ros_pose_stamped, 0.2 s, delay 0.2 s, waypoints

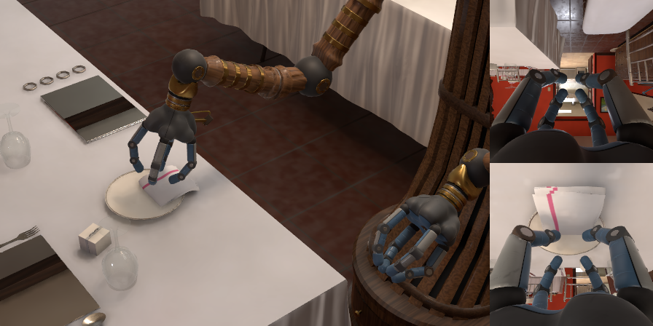R 835 -304 834, 40 0 -92, 65 70 28, 65, tips 0 -42 179, 42 0 178, 0 42 179, -42 0 179. L 654 312 883, 86 1 -50, -36 70 -61, 30, tips 0 25 179, 25 0 178, 0 -25 179, -25 0 178. Camera 1600 1094 2076, -47 -64 -61, -80 60 -1
right_pose: {position: {x: 0.8345, y: -0.3041, z: 0.8343}, orientation: {x: 0.377, y: 0.904, z: 0.078, w: 0.186}}
right_gripper: {position: 0.0647}
right_thumb: {thumb_x: 0.0000, thumb_y: -0.0419, thumb_z: 0.1789}
right_index: {index_x: 0.0419, index_y: 0.0001, index_z: 0.1783}
right_middle: {middle_x: 0.0000, middle_y: 0.0423, middle_z: 0.1786}
right_ring: {ring_x: -0.0421, ring_y: 0.0000, ring_z: 0.1786}
left_pose: {position: {x: 0.6536, y: 0.3123, z: 0.8831}, orientation: {x: -0.335, y: 0.799, z: -0.188, w: 0.462}}
left_gripper: {position: 0.0300}
left_thumb: {thumb_x: 0.0000, thumb_y: 0.0246, thumb_z: 0.1787}
left_index: {index_x: 0.0251, index_y: 0.0001, index_z: 0.1783}
left_middle: {middle_x: -0.0002, middle_y: -0.0250, middle_z: 0.1787}
left_ring: {ring_x: -0.0251, ring_y: -0.0001, ring_z: 0.1784}

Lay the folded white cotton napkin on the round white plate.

right_pose: {position: {x: 0.8774, y: -0.3053, z: 0.8193}, orientation: {x: 0.375, y: 0.909, z: 0.068, w: 0.165}}
right_gripper: {position: 0.0650}
right_thumb: {thumb_x: 0.0000, thumb_y: -0.0430, thumb_z: 0.1784}
right_index: {index_x: 0.0418, index_y: 0.0001, index_z: 0.1784}
right_middle: {middle_x: 0.0000, middle_y: 0.0420, middle_z: 0.1786}
right_ring: {ring_x: -0.0418, ring_y: 0.0000, ring_z: 0.1786}
left_pose: {position: {x: 0.6526, y: 0.3127, z: 0.8830}, orientation: {x: -0.335, y: 0.799, z: -0.189, w: 0.462}}
left_gripper: {position: 0.0309}
left_thumb: {thumb_x: 0.0000, thumb_y: 0.0252, thumb_z: 0.1787}
left_index: {index_x: 0.0253, index_y: 0.0000, index_z: 0.1782}
left_middle: {middle_x: -0.0002, middle_y: -0.0253, middle_z: 0.1785}
left_ring: {ring_x: -0.0248, ring_y: -0.0001, ring_z: 0.1783}
